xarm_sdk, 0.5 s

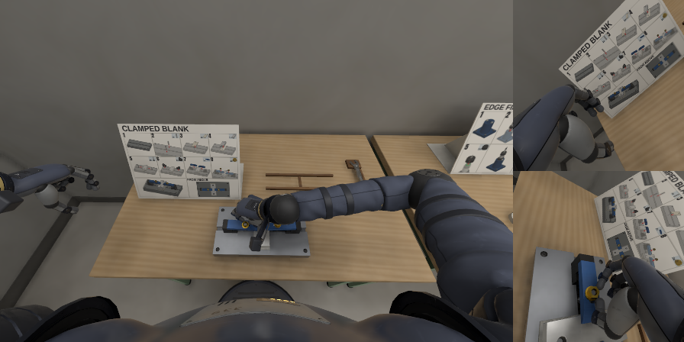R 356 28 80, -1 2 -100, 55 83 1, 4, tips 13 34 106, 21 61 108, 7 45 70, -10 42 62, -21 41 56. L 351 429 272, 0 0 -100, -98 18 0, 49, tips 15 -15 124, 24 -78 125, 6 -79 125, -10 -40 66, -21 -39 60. Base. Camera 124 -1 680, 59 -1 -80, -1 -100 0
right.set_servo_cartesian([355.7, 27.7, 80.0, 179.2, -1.0, 146.4])
right.set_gripper_position(31)
right.move_thumb(13.1, 34.2, 106.1)
right.move_index(21.0, 60.7, 108.5)
right.move_middle(6.7, 44.8, 69.6)
right.move_ring(-9.6, 41.6, 62.0)
right.move_little(-21.1, 40.5, 56.2)
left.set_servo_cartesian([351.3, 429.4, 272.1, -179.9, -0.2, -100.1])
left.set_gripper_position(432)
left.move_thumb(14.9, -14.5, 124.4)
left.move_index(23.5, -78.2, 125.4)
left.move_middle(6.4, -78.6, 125.1)
left.move_ring(-9.7, -40.4, 66.1)
left.move_little(-21.4, -38.8, 59.5)
base.move(0.0, 0.0, 0.0)

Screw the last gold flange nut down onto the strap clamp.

right.set_servo_cartesian([353.7, 28.7, 79.9, 179.2, -1.2, 146.5])
right.set_gripper_position(103)
right.move_thumb(19.6, 28.0, 106.1)
right.move_index(17.4, 67.6, 107.8)
right.move_middle(6.7, 44.8, 68.8)
right.move_ring(-9.7, 41.6, 61.1)
right.move_little(-20.8, 40.6, 56.4)
left.set_servo_cartesian([350.9, 429.5, 272.3, -179.9, -0.2, -100.3])
left.set_gripper_position(434)
left.move_thumb(15.0, -14.6, 124.4)
left.move_index(23.4, -78.1, 125.3)
left.move_middle(6.4, -78.4, 125.0)
left.move_ring(-9.7, -40.6, 65.6)
left.move_little(-21.2, -38.6, 59.7)
base.move(-0.1, 0.0, 0.0)
